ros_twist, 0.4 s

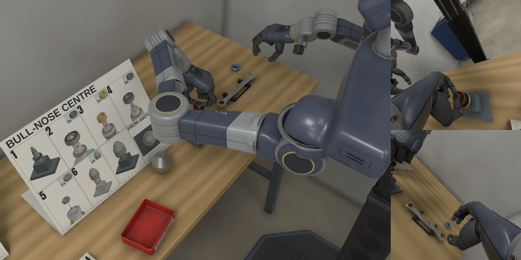R 428 -238 152, 28 -3 -96, 95 17 27, 33, tips 15 23 125, 24 71 126, 6 70 125, -10 40 66, -21 40 59. L 474 48 118, 0 0 -100, 89 46 0, 5, tips 17 -32 107, 19 -59 108, 7 -44 69, -10 -40 61, -21 -39 55. Base. Camera -100 815 1077, 41 -53 -75, -79 -61 0

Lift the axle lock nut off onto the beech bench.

right_twist: {linear: {x: 0.000, y: 0.000, z: 0.000}, angular: {x: 0.00, y: 0.00, z: 0.00}}
right_gripper: {position: 0.033}
right_thumb: {thumb_x: 0.000, thumb_y: 0.000, thumb_z: 0.000}
right_index: {index_x: 0.000, index_y: 0.000, index_z: 0.000}
right_middle: {middle_x: 0.000, middle_y: 0.000, middle_z: 0.000}
right_ring: {ring_x: 0.000, ring_y: 0.000, ring_z: 0.000}
right_little: {little_x: 0.000, little_y: 0.000, little_z: 0.000}
left_twist: {linear: {x: 0.003, y: 0.002, z: -0.001}, angular: {x: 0.01, y: 0.00, z: 1.27}}
left_gripper: {position: 0.000}
left_thumb: {thumb_x: 0.000, thumb_y: 0.000, thumb_z: 0.000}
left_index: {index_x: 0.000, index_y: 0.000, index_z: 0.000}
left_middle: {middle_x: 0.000, middle_y: 0.000, middle_z: -0.008}
left_ring: {ring_x: 0.000, ring_y: -0.002, ring_z: -0.008}
left_little: {little_x: -0.002, little_y: -0.002, little_z: -0.006}
cmd_vel: {linear: {x: 0.000, y: 0.000}, angular: {z: 0.000}}
